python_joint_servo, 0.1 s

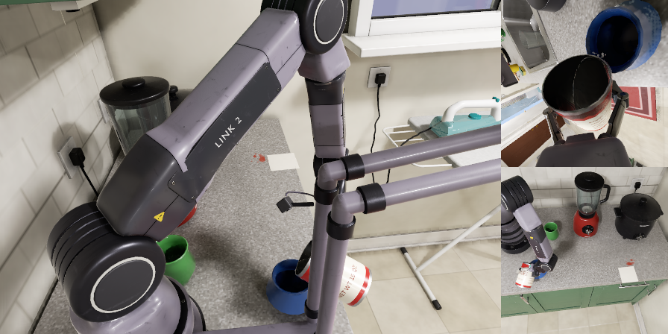R joints 53 53 113 -32 52 70, 113 -291 118, -63 16 -76, 76 -4 -64, 71. Camera -241 -148 610, 82 -4 -57, -8 -100 -5
arm.servo_j([0.933, 0.918, 1.979, -0.555, 0.907, 1.227])
arm.gripper.move(0.071)

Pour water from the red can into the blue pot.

arm.servo_j([0.906, 0.914, 1.999, -0.612, 0.904, 1.337])
arm.gripper.move(0.062)
